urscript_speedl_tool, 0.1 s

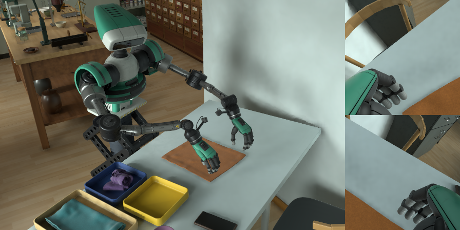R 111 1010 1385, 5 99 13, 73 5 -68, 46, tips 15 16 125, 21 77 125, 4 77 125, -13 77 121, -27 79 110. L 268 1011 1541, -13 99 -5, -71 -6 70, 45, tips 15 -17 124, 21 -77 125, 4 -77 125, -12 -77 122, -28 -80 109. Base. Camera 1075, -3 47 88, 100 6 0

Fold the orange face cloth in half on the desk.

speedl(in_tool([0.001, 0.015, 0.056, 0.00, 0.00, 0.00]), a=5) # right
rq_move(133) # right
set_thumb([0.000, 0.000, 0.000]) # right
set_index([0.000, 0.000, 0.000]) # right
set_middle([0.000, 0.000, 0.000]) # right
set_ring([0.000, 0.000, 0.000]) # right
set_little([0.000, 0.000, 0.000]) # right
speedl(in_tool([-0.011, -0.013, 0.057, 0.00, 0.00, 0.00]), a=5) # left
rq_move(135) # left
set_thumb([0.000, 0.000, 0.000]) # left
set_index([0.000, 0.000, 0.000]) # left
set_middle([0.000, 0.000, 0.000]) # left
set_ring([0.000, 0.000, 0.000]) # left
set_little([0.000, 0.000, 0.000]) # left
set_base([0.000, 0.000, 0.00])
